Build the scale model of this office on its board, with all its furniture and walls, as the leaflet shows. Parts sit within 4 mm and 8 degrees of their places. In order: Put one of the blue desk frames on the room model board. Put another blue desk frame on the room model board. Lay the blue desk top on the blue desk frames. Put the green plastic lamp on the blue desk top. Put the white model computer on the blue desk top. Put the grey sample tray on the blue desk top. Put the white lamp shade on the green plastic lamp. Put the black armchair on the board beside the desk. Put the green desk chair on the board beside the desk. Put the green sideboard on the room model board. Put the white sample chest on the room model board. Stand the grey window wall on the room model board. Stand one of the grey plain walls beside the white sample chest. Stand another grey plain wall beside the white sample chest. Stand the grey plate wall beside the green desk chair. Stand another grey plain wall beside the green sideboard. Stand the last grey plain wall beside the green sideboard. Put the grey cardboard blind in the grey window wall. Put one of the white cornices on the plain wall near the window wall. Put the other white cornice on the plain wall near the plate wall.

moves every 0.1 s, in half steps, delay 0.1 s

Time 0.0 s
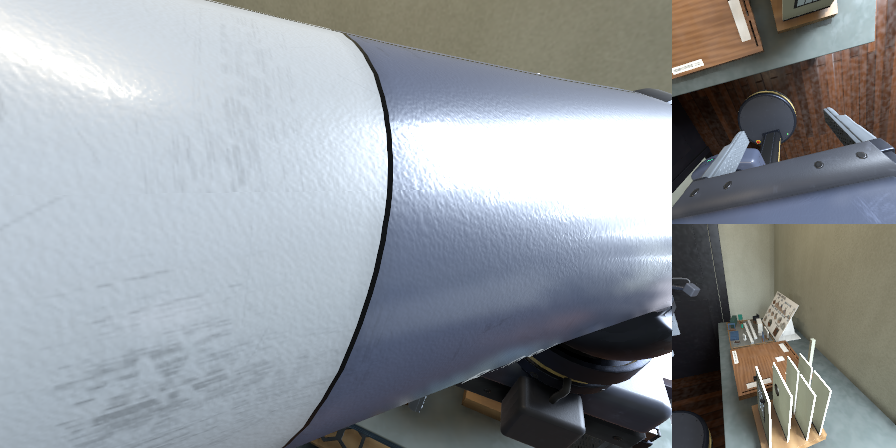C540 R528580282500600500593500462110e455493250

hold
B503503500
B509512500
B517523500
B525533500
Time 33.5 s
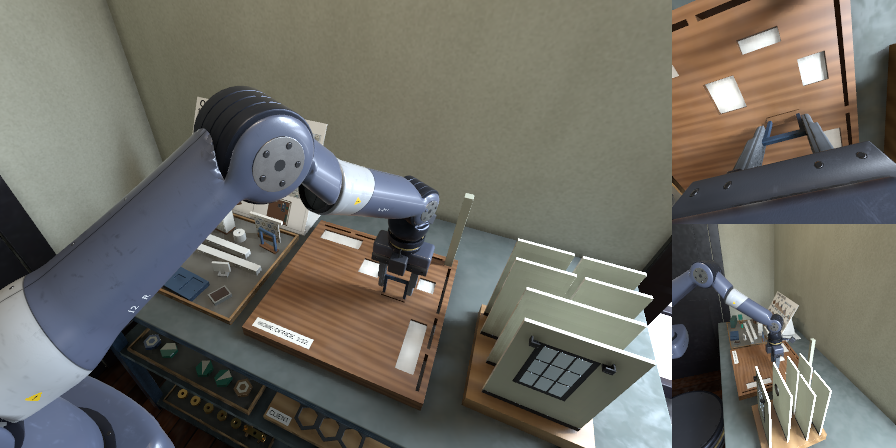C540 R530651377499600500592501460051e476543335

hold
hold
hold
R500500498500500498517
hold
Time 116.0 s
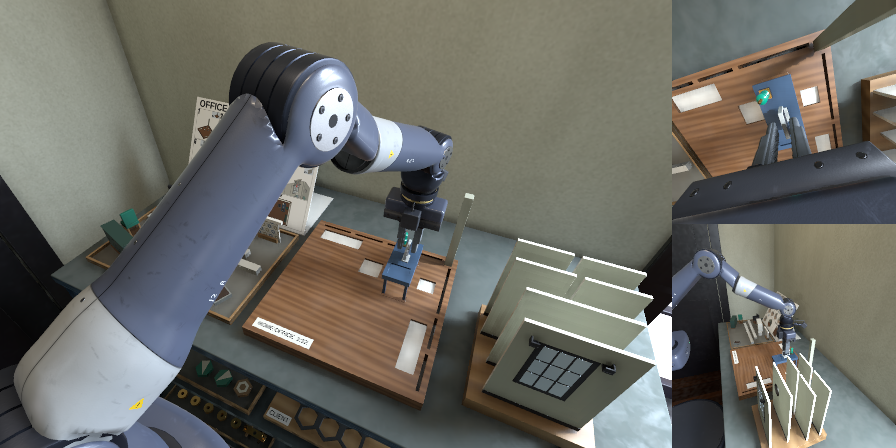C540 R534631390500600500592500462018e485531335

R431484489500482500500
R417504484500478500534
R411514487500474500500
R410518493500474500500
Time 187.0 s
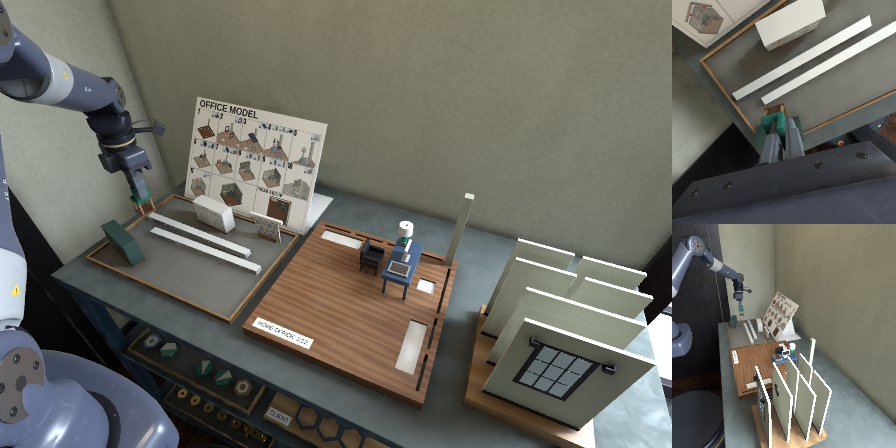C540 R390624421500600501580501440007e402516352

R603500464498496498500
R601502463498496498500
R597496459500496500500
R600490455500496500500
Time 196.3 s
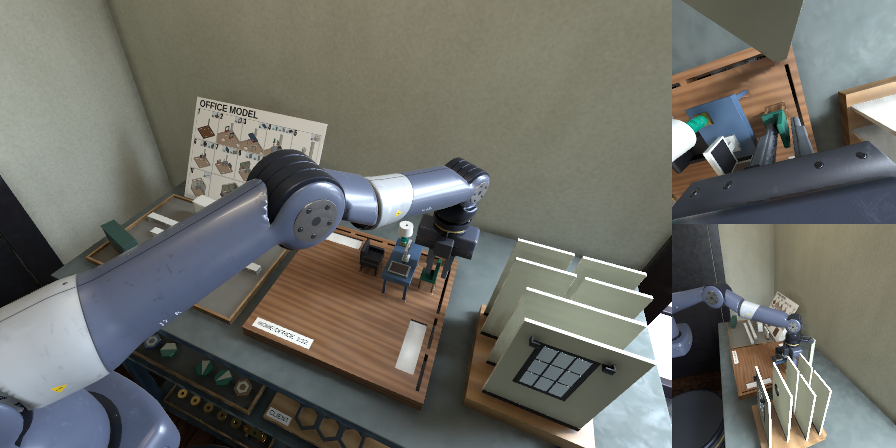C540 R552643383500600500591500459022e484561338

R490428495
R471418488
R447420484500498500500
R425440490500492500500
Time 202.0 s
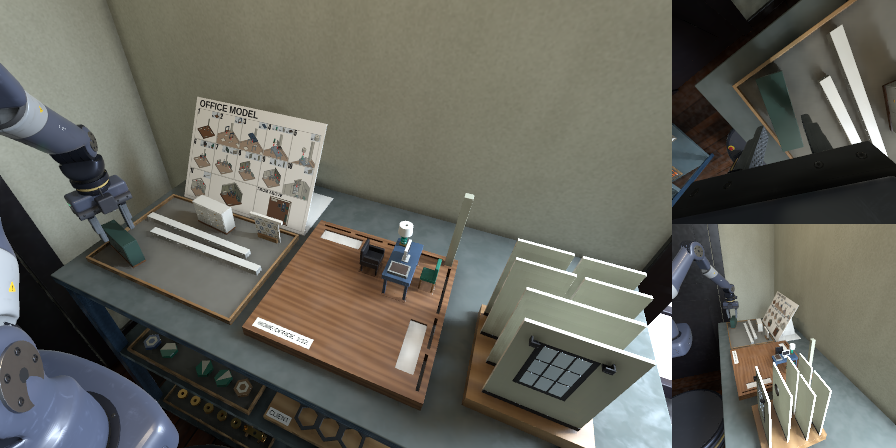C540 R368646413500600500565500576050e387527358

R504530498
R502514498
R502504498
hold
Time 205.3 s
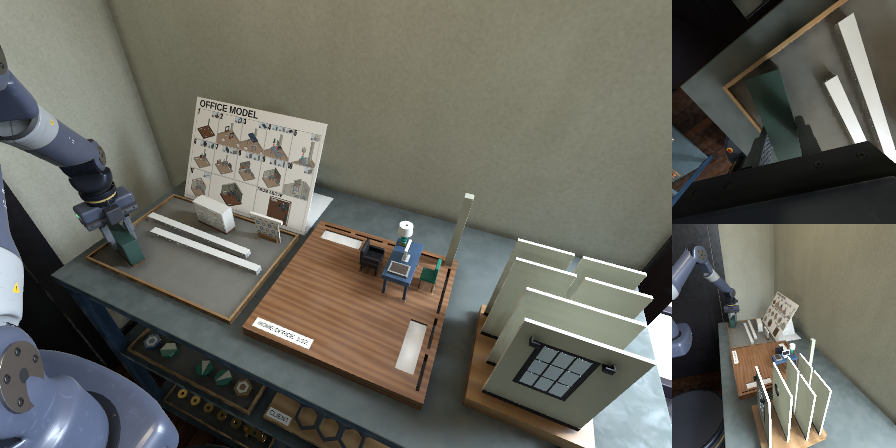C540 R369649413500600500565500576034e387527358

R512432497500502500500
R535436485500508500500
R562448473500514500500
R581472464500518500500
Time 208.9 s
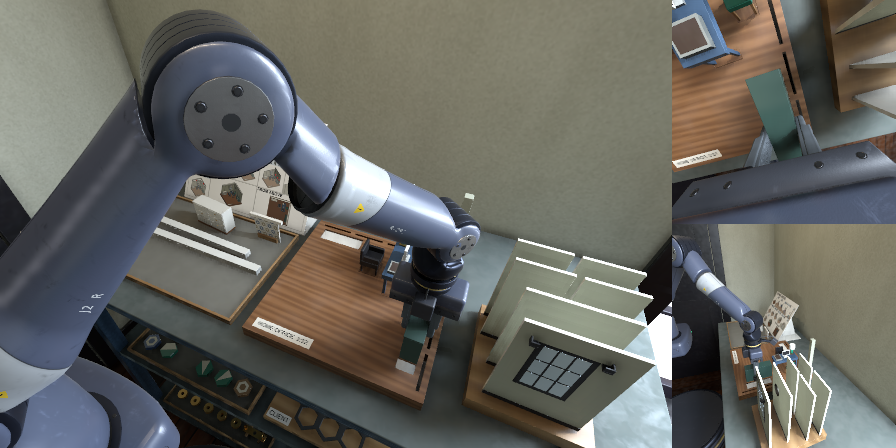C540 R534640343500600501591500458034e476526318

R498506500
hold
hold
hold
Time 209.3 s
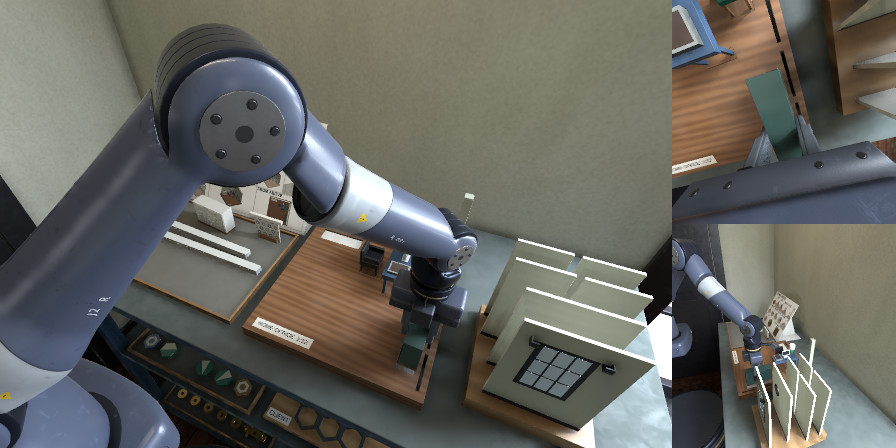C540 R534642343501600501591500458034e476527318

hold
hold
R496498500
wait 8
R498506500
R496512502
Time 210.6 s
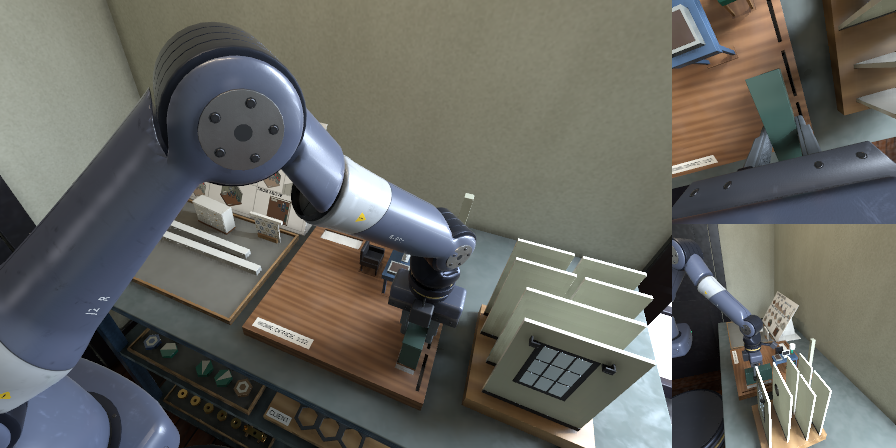C540 R534643344501600501591500458034e476527318

R496516502500500502500
R498514500
R498510500
R498502500
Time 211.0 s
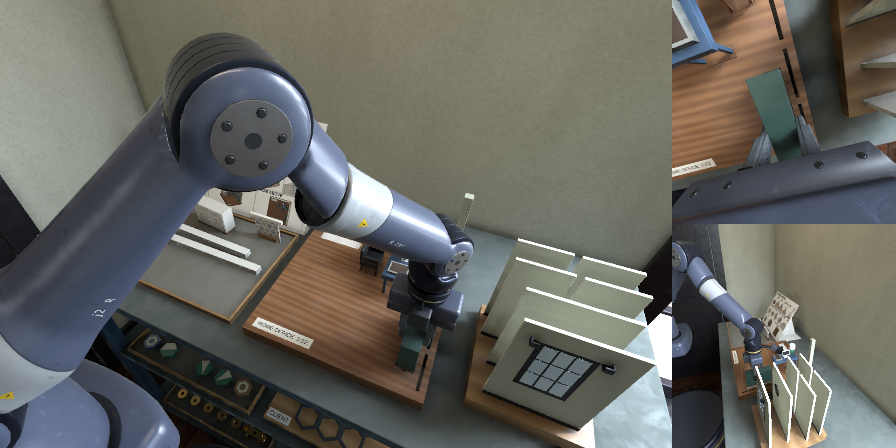C540 R534646344500600500591500458034e478529319

hold
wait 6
R500498500
R500498500500498500500
hold
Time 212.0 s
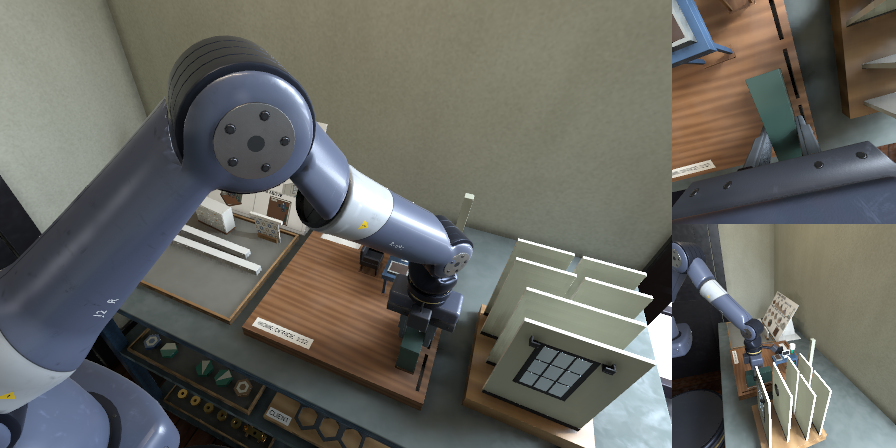C540 R534646344500600500591500459034e478529319

hold
hold
R500498498
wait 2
R498498500
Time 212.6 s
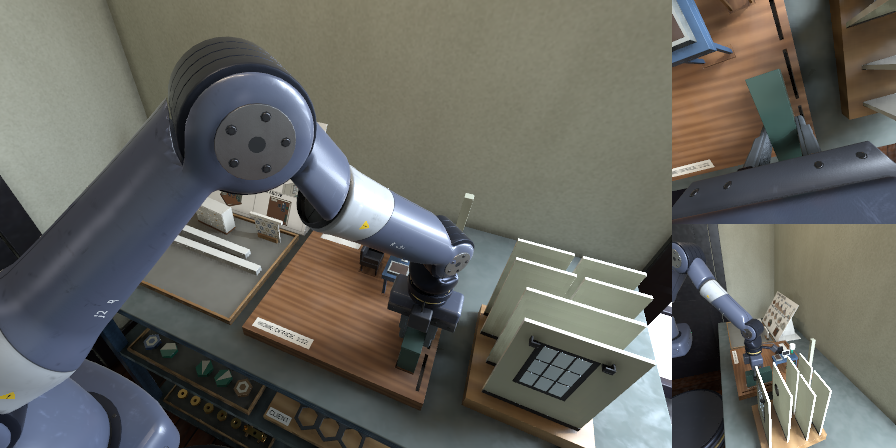C540 R534646344500600500591500459034e478529319

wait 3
R500500500
hold
R498502498
R496504498
R498504498
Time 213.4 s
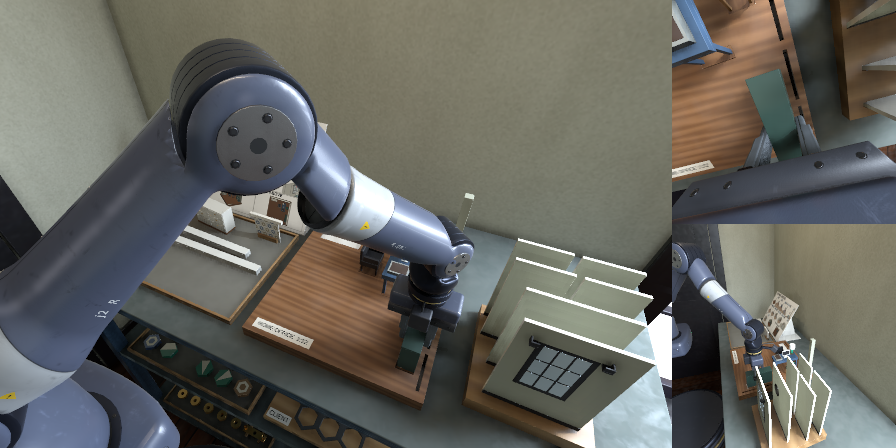C540 R534647344500600500591501459034e478529319

R498504500
hold
R498502500
hold
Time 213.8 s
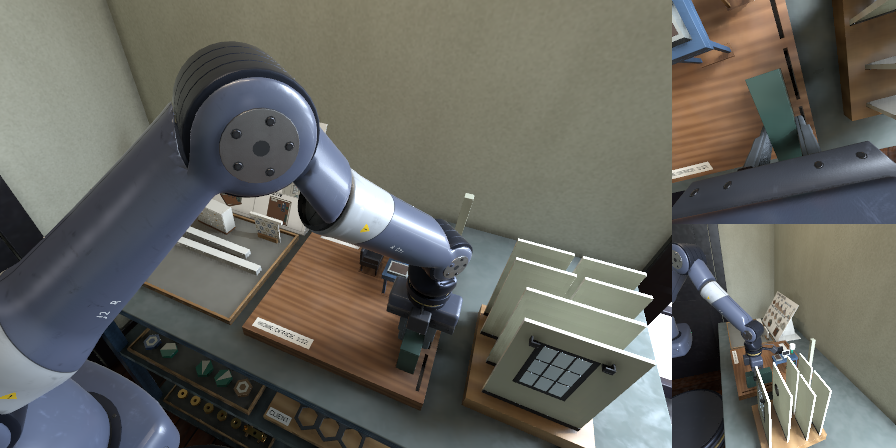C540 R534648344500600500591500459034e478530319

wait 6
R498500500500500500516
hold
R498498498
R500496498
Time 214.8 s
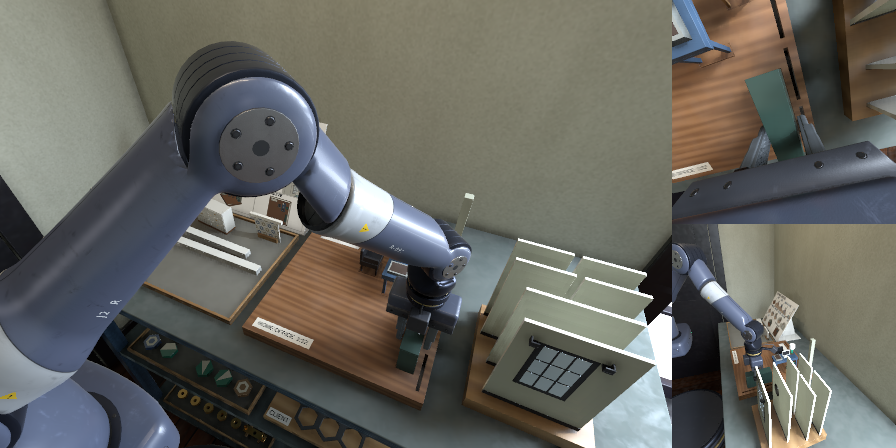C540 R534648344500600500591500459050e478530320

hold
hold
R498482498500500500508
R498462498
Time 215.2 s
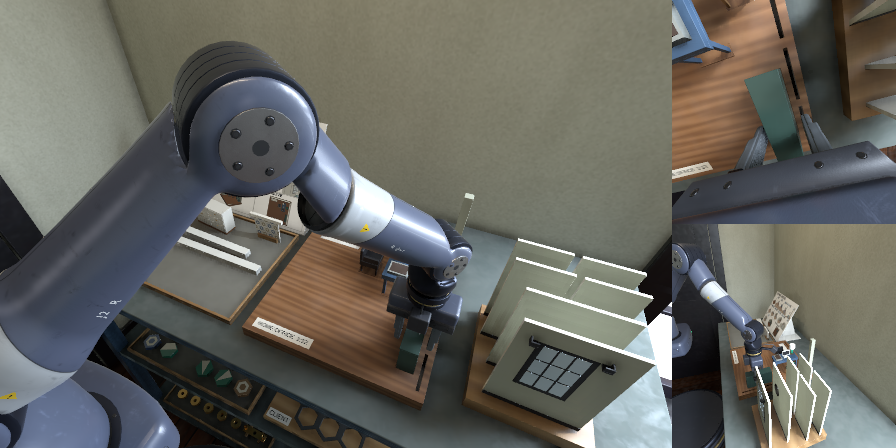C540 R534646344500600500591500459053e478529319

R496444502
R487438507500496500500
R462446525500488500500
R436460545500478500500
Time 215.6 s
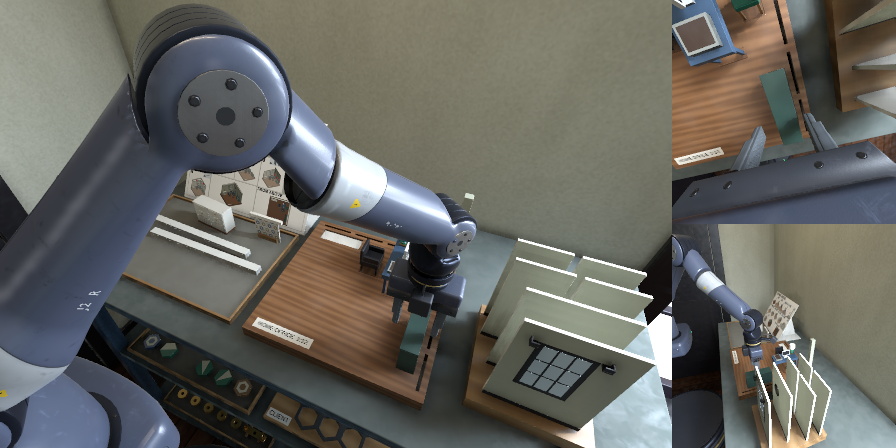C540 R530634346500600500593500463058e471521319

R422476554500472500500
R418490554500472500500
R418496556500472500500
R415496558500470500500
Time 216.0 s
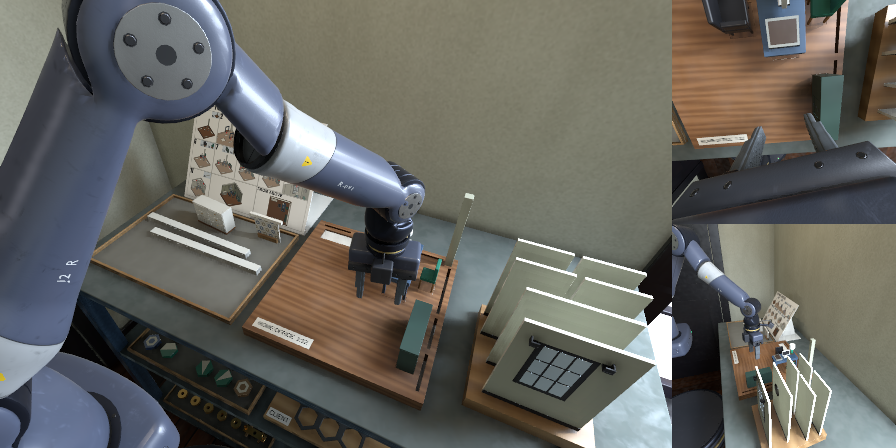C540 R510631361500600500599500486058e461515324

R415498558500470500500
R415498558500470500500
R413500558500470502500
R412498556502470502500
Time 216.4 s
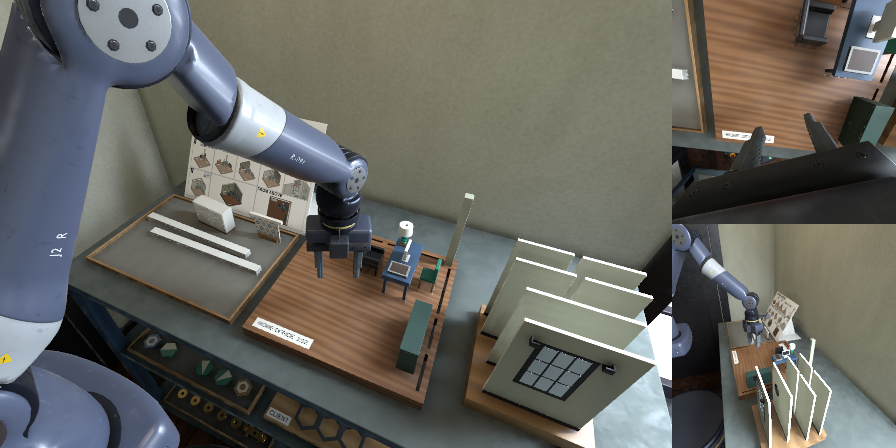C540 R494631372500600500600500507058e451512331

R416498554502470500500
R422500552500470500500
R420500554500470502500
R420496556500472502500
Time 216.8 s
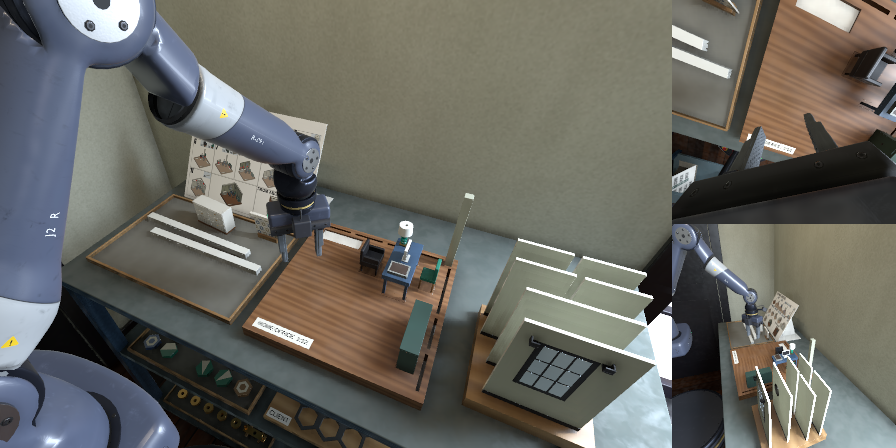C540 R474631387500600500595500532058e442511337

R420494556502472500500
R417496558502470500500
R415494560500470500500
R417492560500472502500
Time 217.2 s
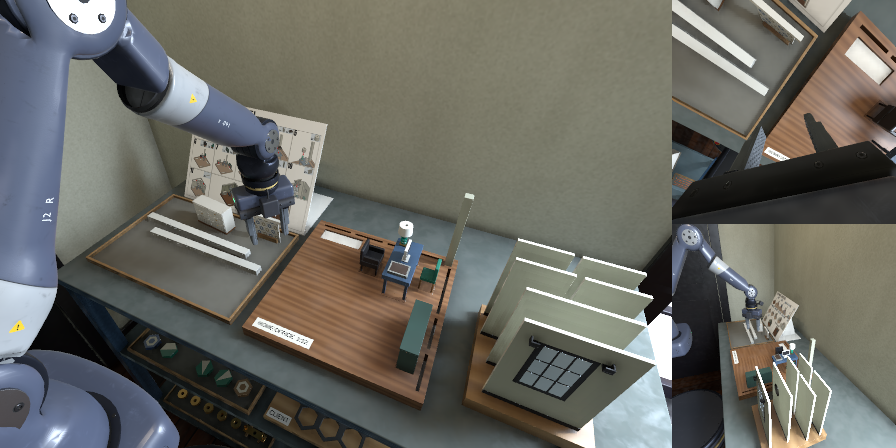C540 R458630399501600500586499550058e433512343

R415494560500470502500
R415496562502470500500
R417500566502474500500
R423500570500476502500
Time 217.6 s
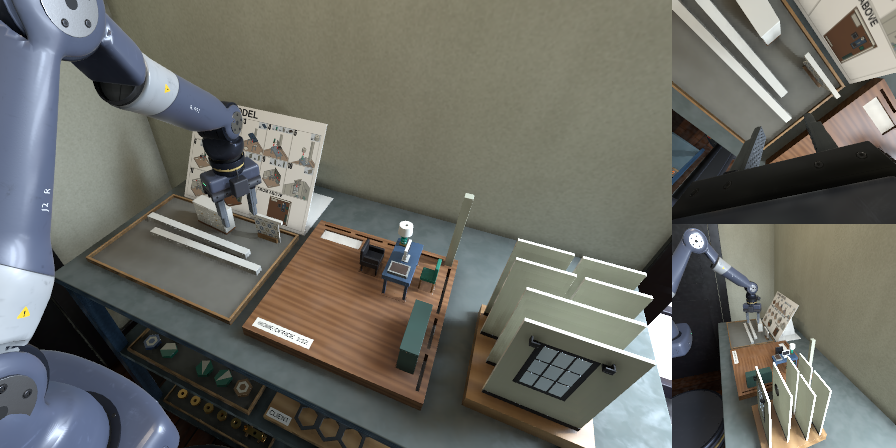C540 R437629415500600500572500570058e424516350

R430506575500476502500
R440512578502478500500
R444514580502480500500
R444516578500480500500
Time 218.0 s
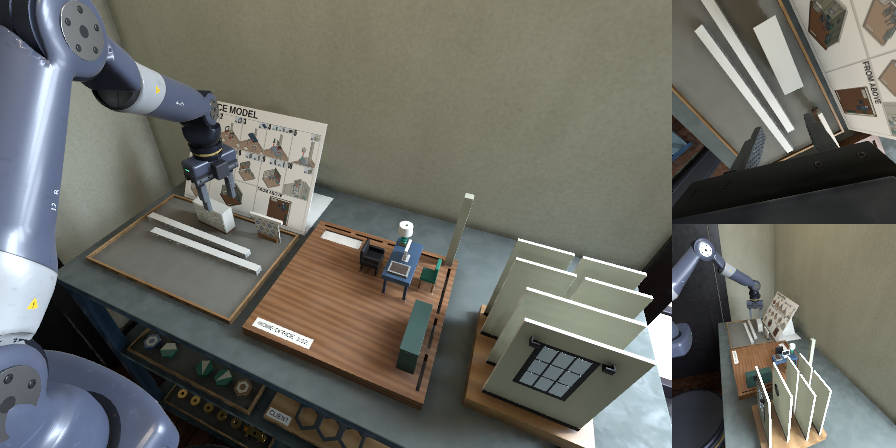C540 R425632431500600500561500579058e417526361

R451520567500482500500
R462526549502486502500
R480528527
R496526506502498500500
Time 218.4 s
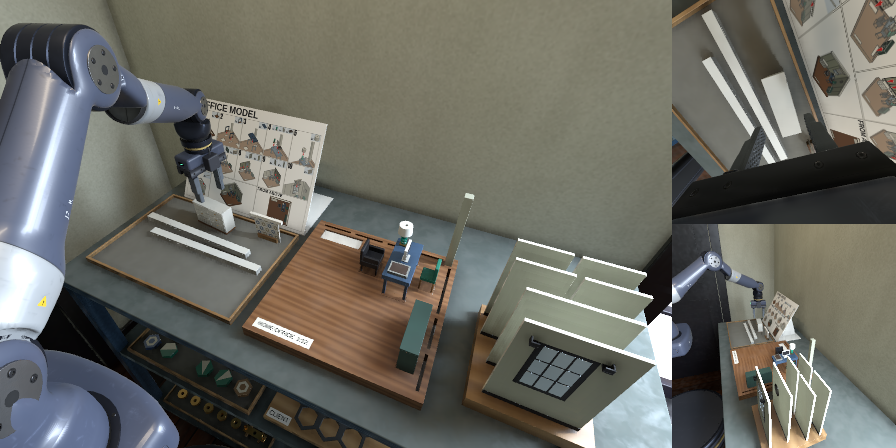C540 R417638442500600499552501585058e413537369

R500516498
hold
hold
hold
hold
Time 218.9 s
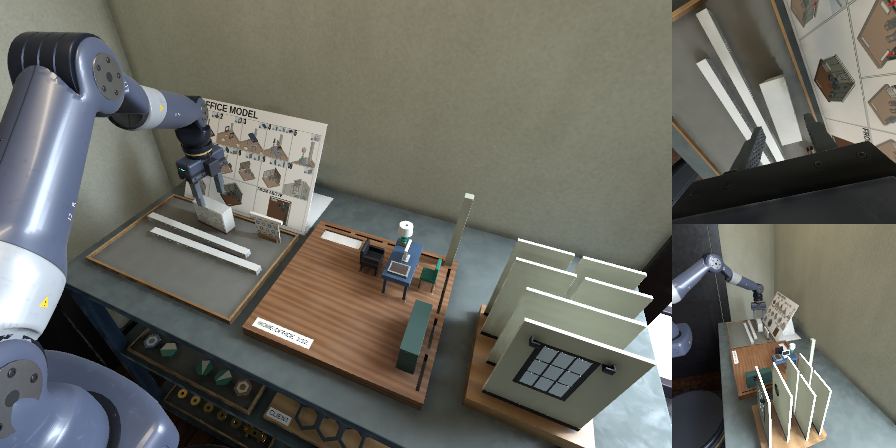C540 R417640442500600500552500585058e413538369

R502498496
R504498496
hold
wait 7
R502512498500500500494
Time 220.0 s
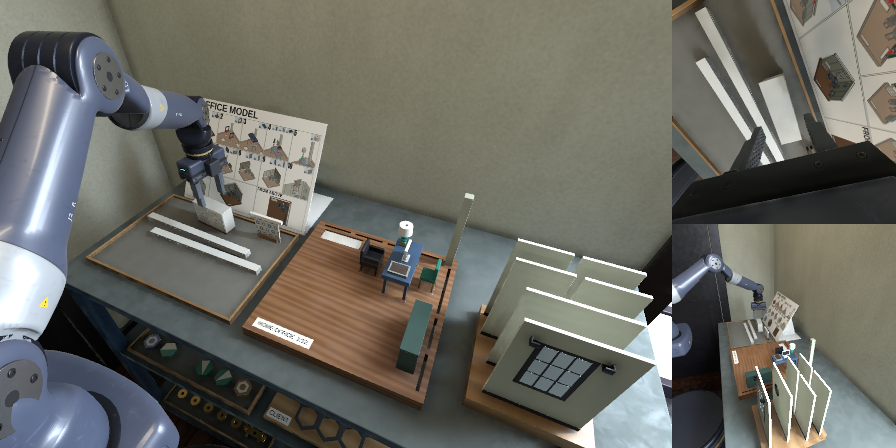C540 R417640442500600500552500585058e414538369

R502526498
R502538498
R502542500
R500538500
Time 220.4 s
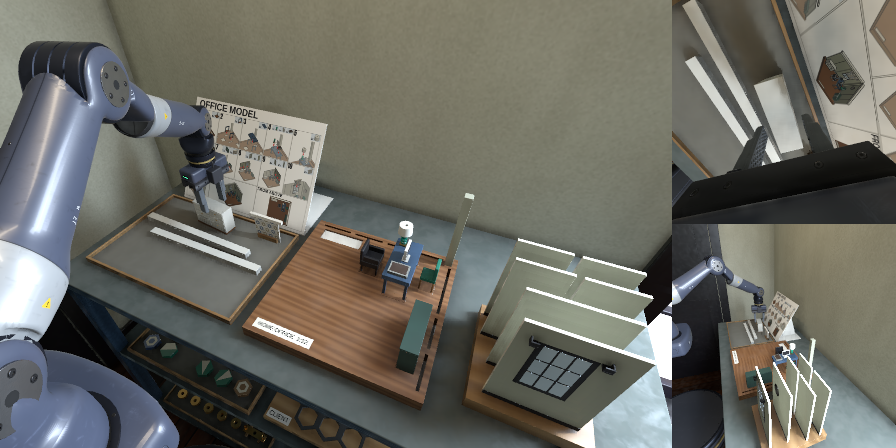C540 R417648443500600500552500585052e414543372

R498528500
R498514498
hold
hold
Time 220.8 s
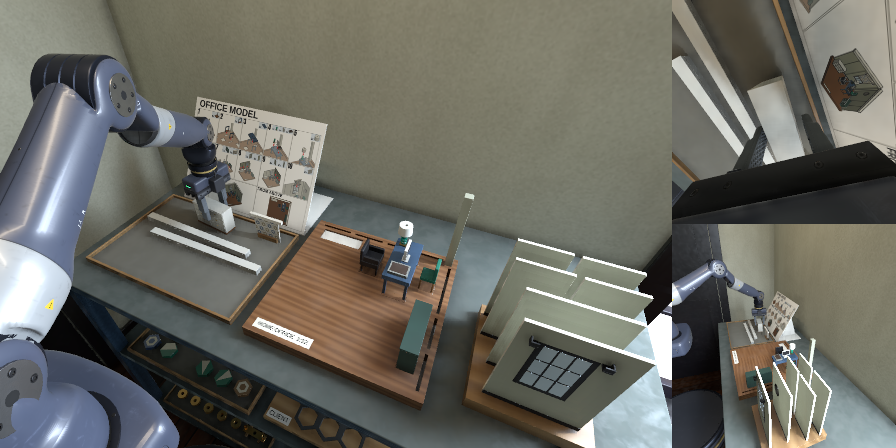C540 R417652443500600500552500585052e414545373

R502498498
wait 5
R500498496500500500492
hold
R498498496500500500493
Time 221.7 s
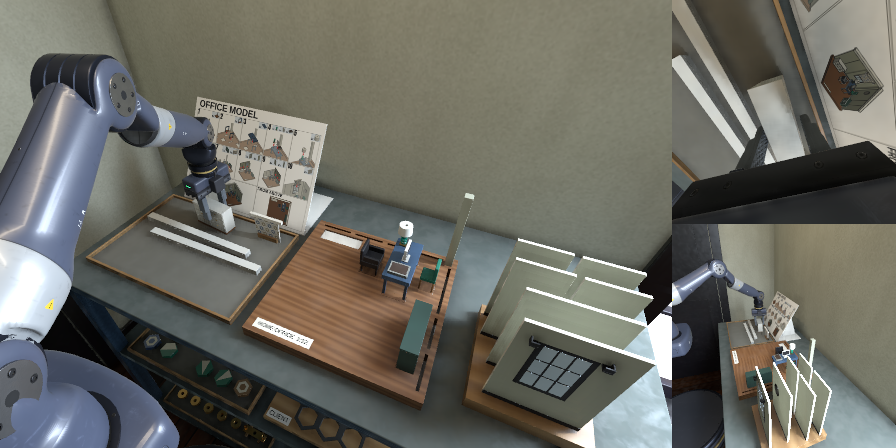C540 R417652443500600500552500585044e414545373

R500498496500500500493
R500498498500500500493
R500498498500500502493
hold
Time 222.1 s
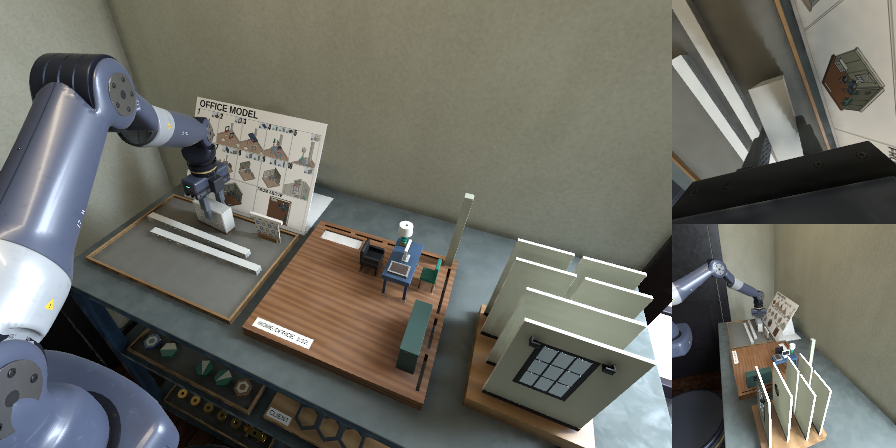C540 R417652442500600500552500585036e414545373

R502498498500500500493
R502498498500500500504
hold
R500498498502500500500
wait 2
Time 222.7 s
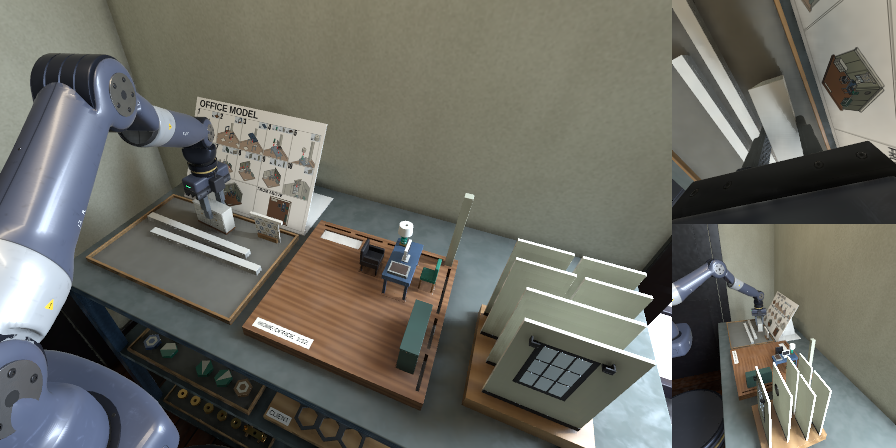C540 R417652442500600500552500585036e414545373

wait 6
R500482500
R500464500
R502442500
R502426500
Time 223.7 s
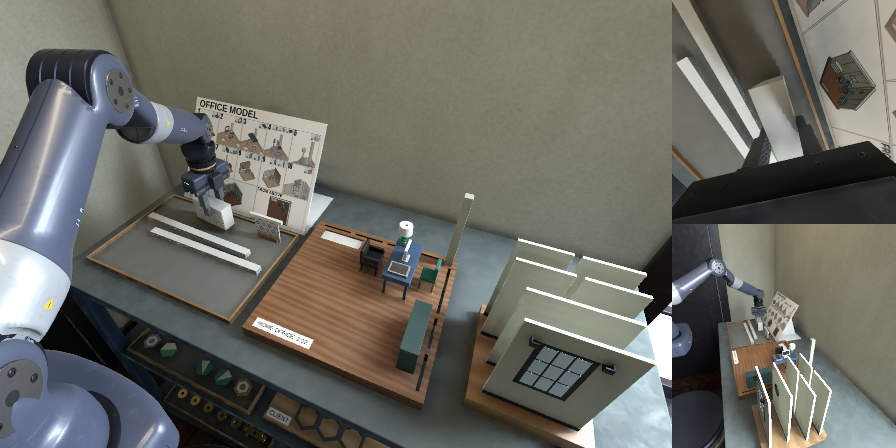C540 R417647443500600500552500585036e414541371

R504412498
R511406493
R541430485500498500500
R576460482
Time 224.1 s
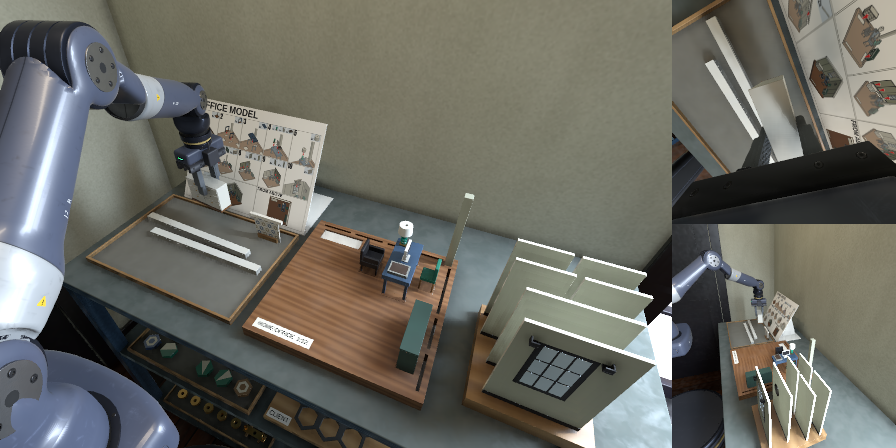C540 R421627442500600501551500586036e415531365

R594482481500496500500
R596490477500496500500
R600496471500496500500
R607498470500496500500
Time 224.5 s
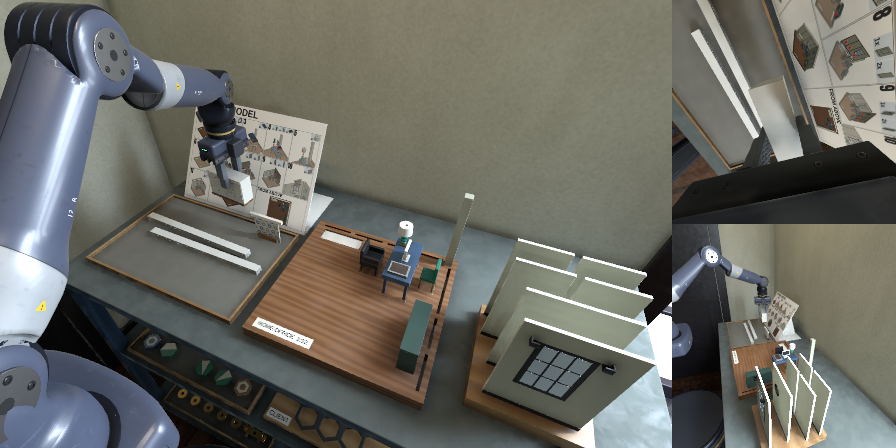C540 R442625437499600500549500587036e426529362

R606498474500496500500
R604500478500496498500
R604500478500496498500
R602498476500496500500
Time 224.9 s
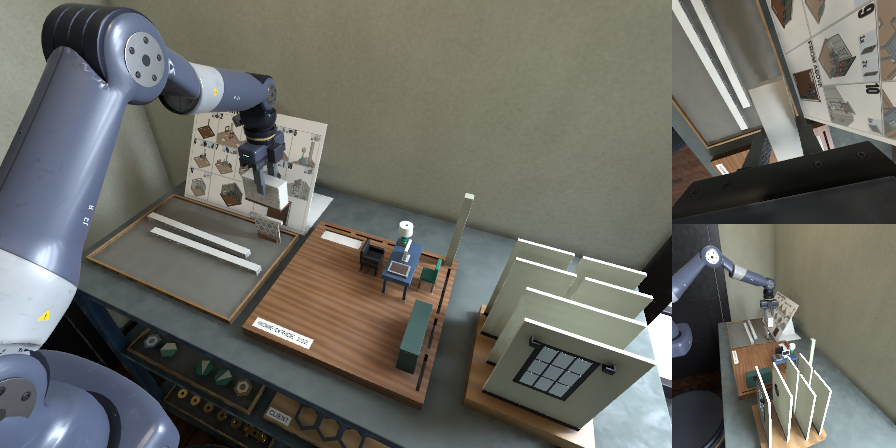C540 R462625432500600500546500589036e437531360

R602500474500496500500
R604502474500496498500
R602502476500496498500
R602504480500496500500
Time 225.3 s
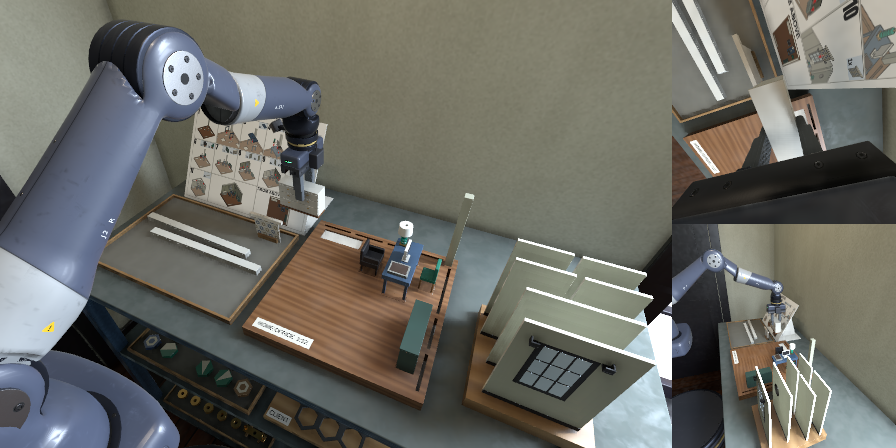C540 R485626426500600500544500590036e449535358

R594516483500496500500
R581532486
R545552491
R512564495
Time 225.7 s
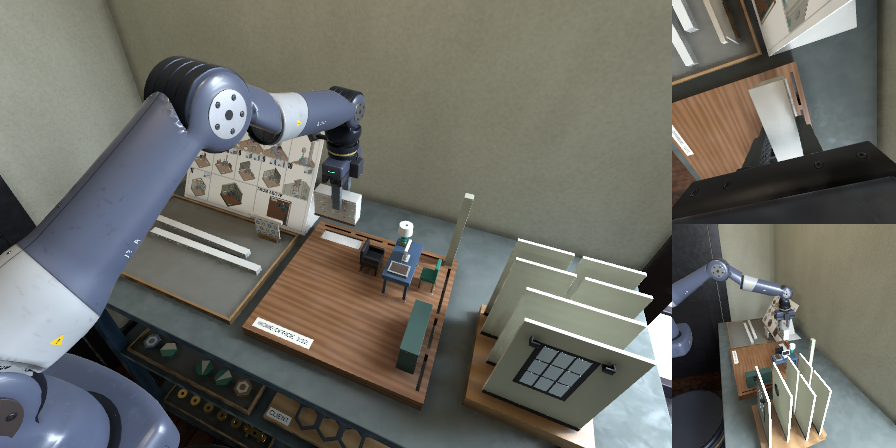C540 R504631423500600500542500591036e458546358

R496554498
R496536500
R496518500
hold
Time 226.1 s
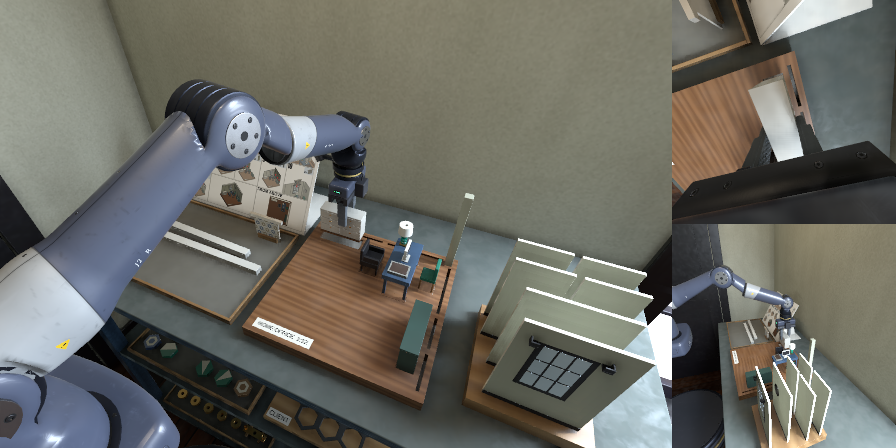C540 R504642423500600500542500591036e459550359

hold
hold
hold
R500498498
hold
R498498498
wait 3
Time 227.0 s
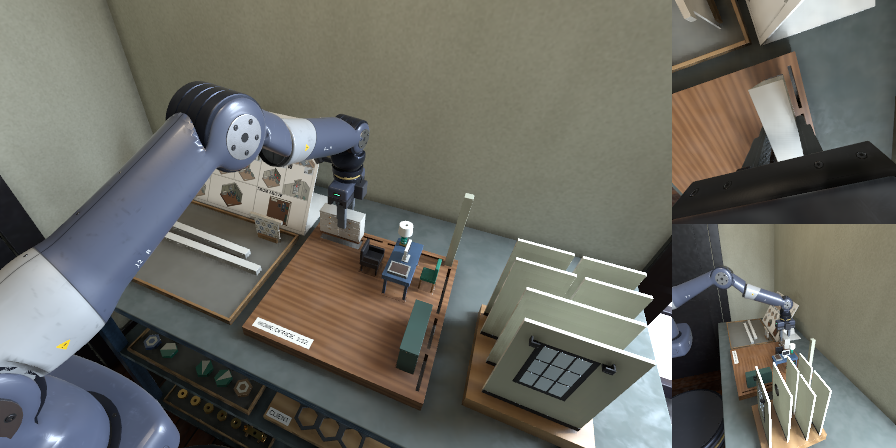C540 R504642423500600500542500591036e459550359

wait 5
R500504498
R500510500500498500500
R500514498
R500514496
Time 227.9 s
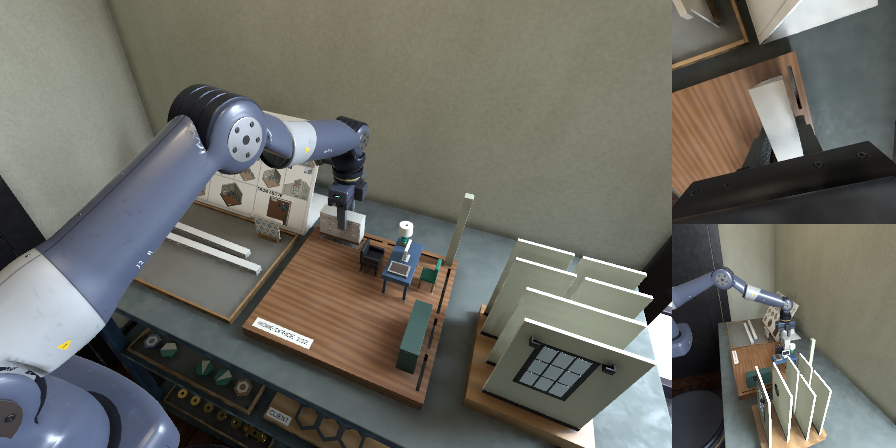C540 R504644423500600500541500591036e459552360

R500508496
hold
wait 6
R498500500
hold
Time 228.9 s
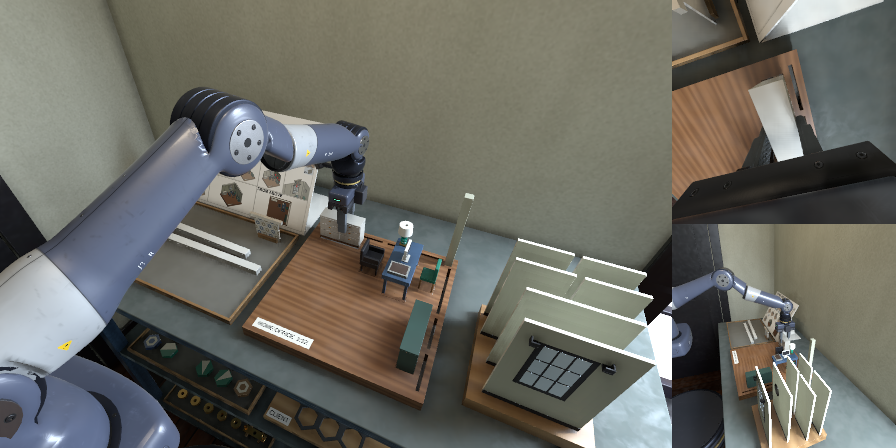C540 R504646423500600500541500591036e460552360

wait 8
R498500498
hold
R500500498
R500502498
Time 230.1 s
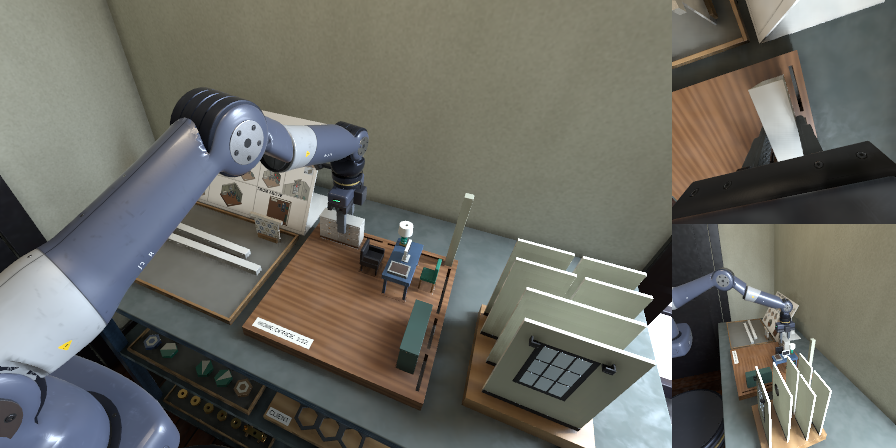C540 R504646423500600500541500591036e460552360

R500504496
R500504498
R498502500
R498502500
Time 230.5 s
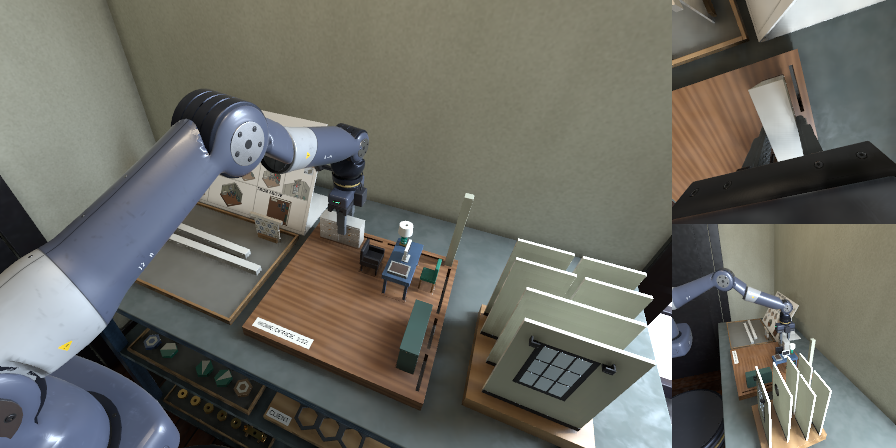C540 R504648423500600500541500591036e460553360

R498502500
hold
hold
hold
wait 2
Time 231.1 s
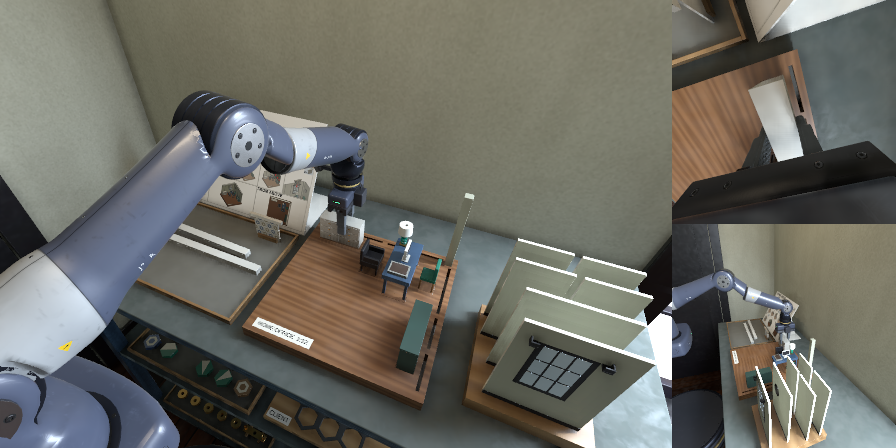C540 R504648423500600499541500591036e460553360

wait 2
R498502500502500500516
hold
R498500498
hold
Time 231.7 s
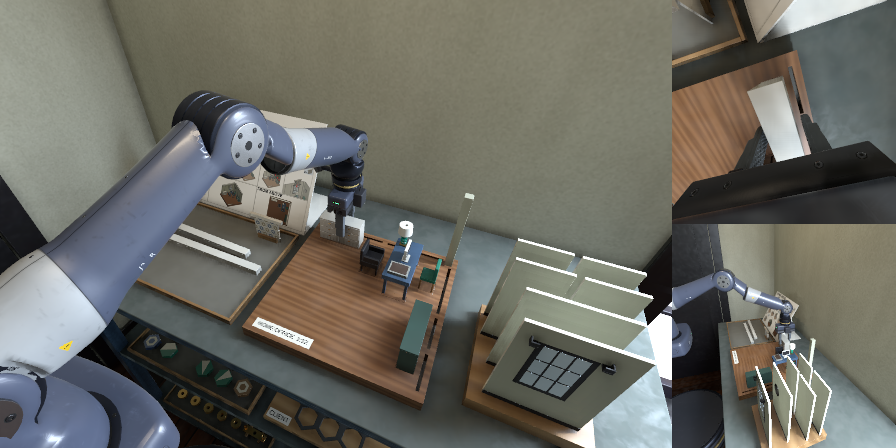C540 R504648423500600500541500591052e460553360

hold
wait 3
R500482498
R500462498500500500493
R498440498
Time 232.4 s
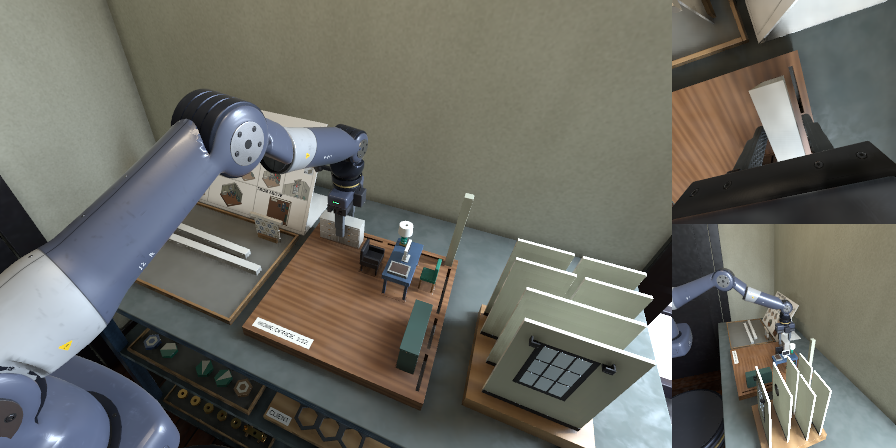C540 R504646423500600500541500591052e459551360

R498428498500504500493
R503432488500516500493
R508446475500528500493
R510462469500534500500
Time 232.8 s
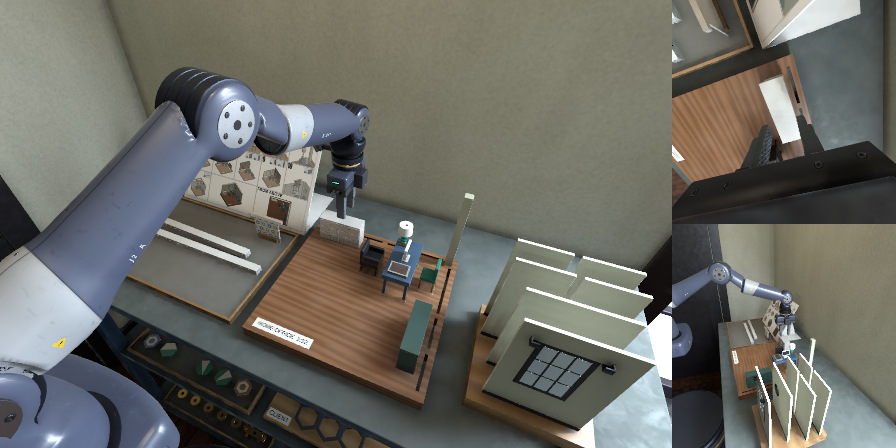C540 R505630421500600500551500586034e458542356

R512472469500536500500
R510480469500536500500
R509480467500538500500
R509482467500538502500
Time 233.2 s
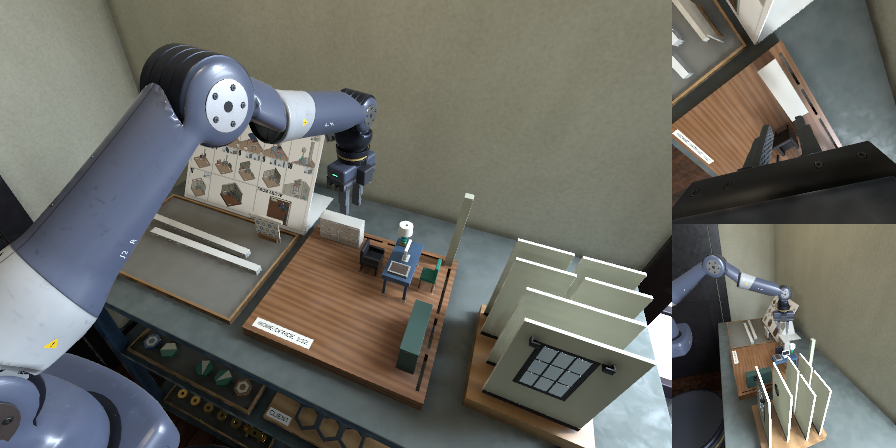C540 R507626415500600500570499571034e458535351

R511480467500536502500
R508482469500536500500
R508480471500536500500
R508482469500538500500
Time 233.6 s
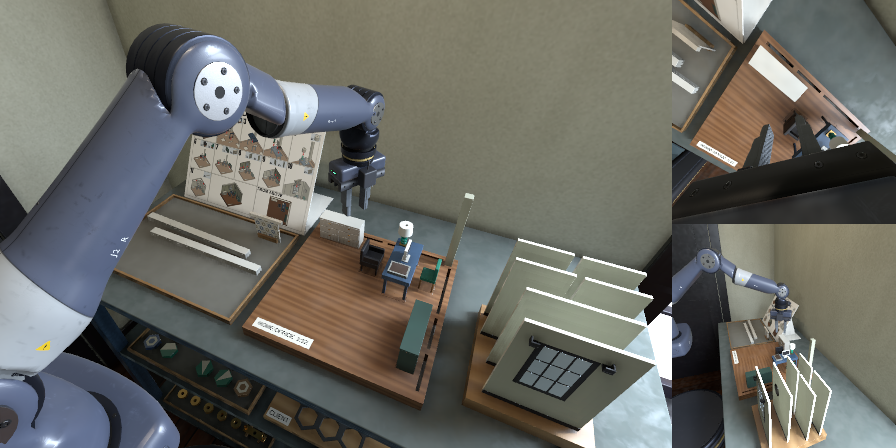C540 R509622407500600501589500545034e458530347

R508484469500538500500
R506482468498536500500
R509482467498536500500
R509482467500536500500
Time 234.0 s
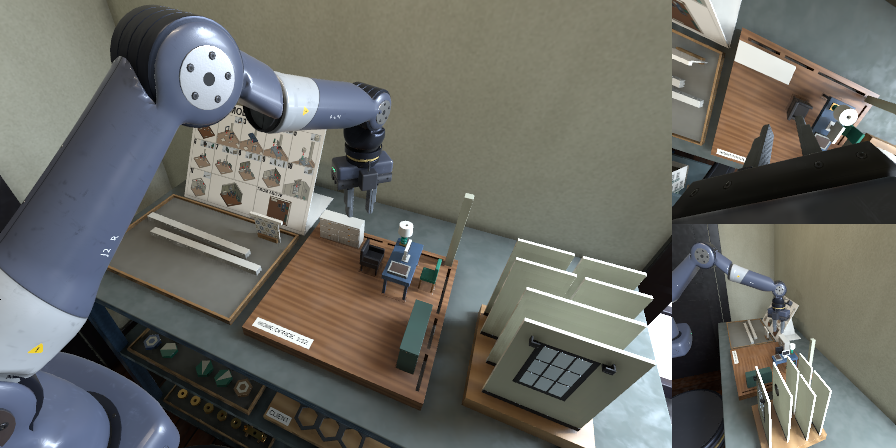C540 R511618401500600500598500521034e458526343

R509486467500538500500
R511490465500538500500
R511492465500536500500
R509492463500536500500
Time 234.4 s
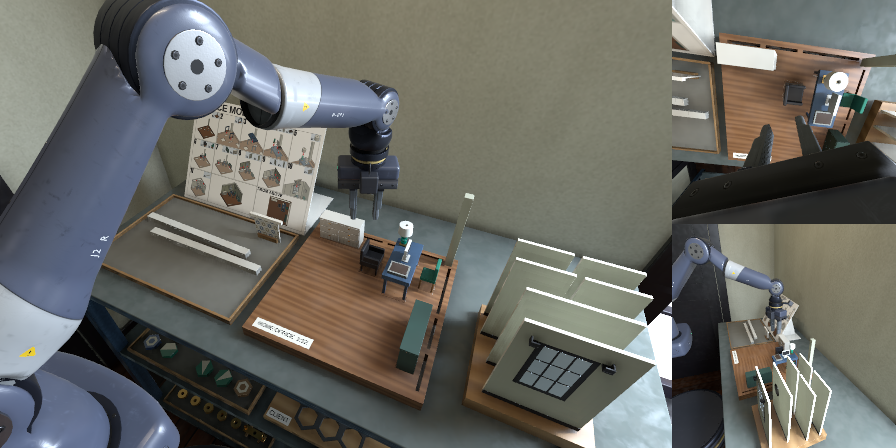C540 R513616394500600500600500493034e459522338

R509492461500536500500
R509494463500536500500
R508496469500534500500
R505498480500522500500
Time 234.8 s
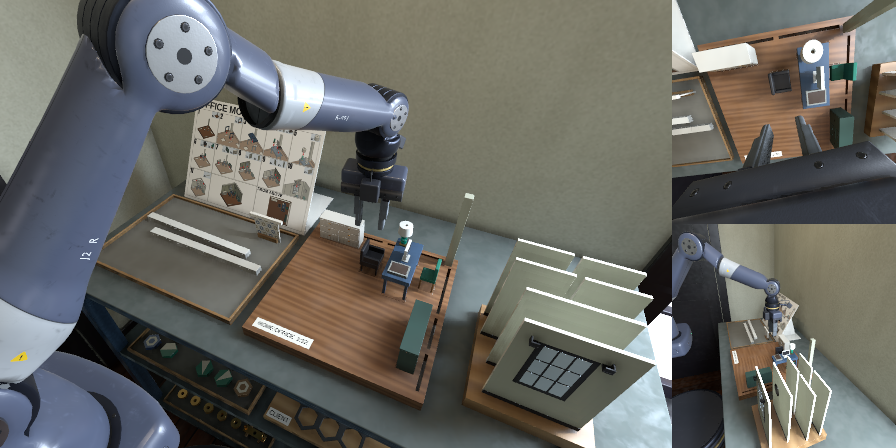C540 R515615386500600500594500465034e459519334

hold
hold
hold
hold
R505498484500516500500
